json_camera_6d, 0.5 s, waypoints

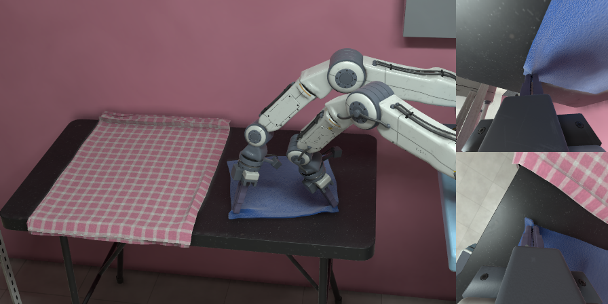R 24 158 1908, -25 86 44, -27 -50 83, 3. L 296 142 1907, 44 61 66, -51 -44 74, 3. Camera 1915, -5 -85 -53
{"right": {"position": [0.024, 0.158, 1.908], "rotation": [-0.931, -0.088, -0.354, -0.267, -0.498, 0.825], "gripper": 0.003}, "left": {"position": [0.296, 0.142, 1.907], "rotation": [-0.740, 0.661, -0.123, -0.512, -0.435, 0.741], "gripper": 0.003}}

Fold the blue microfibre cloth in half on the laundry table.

{"right": {"position": [0.026, 0.183, 1.868], "rotation": [-0.929, -0.082, -0.361, -0.275, -0.503, 0.819], "gripper": 0.002}, "left": {"position": [0.298, 0.166, 1.867], "rotation": [-0.743, 0.658, -0.121, -0.508, -0.437, 0.742], "gripper": 0.002}}
